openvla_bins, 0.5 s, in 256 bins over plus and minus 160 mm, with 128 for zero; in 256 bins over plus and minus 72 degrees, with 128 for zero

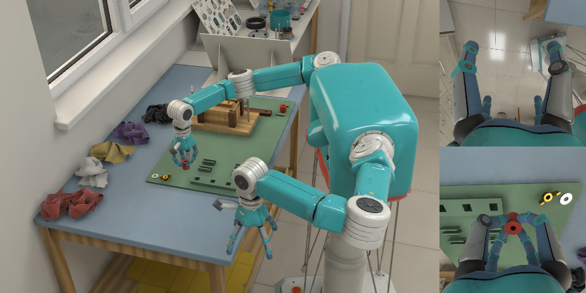R -123 56 1942, 5 82 57, -42 -50 76, 21, tips 0 -17 123, 18 0 123, 0 18 123, -17 0 123. L 86 244 1413, 6 82 57, -54 -45 71, 126, tips 0 73 123, 73 0 123, 0 -73 123, -73 0 123. Base. Camera 1224, -6 -82 -57

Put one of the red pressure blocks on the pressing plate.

142 73 159 128 128 128 13 128 128 128 128 128 128 128 128 128 128 128 128 128 128 128 128 128 128 255 128 128 128 128 128 128 128 128 128 128 128 128 128 128 128
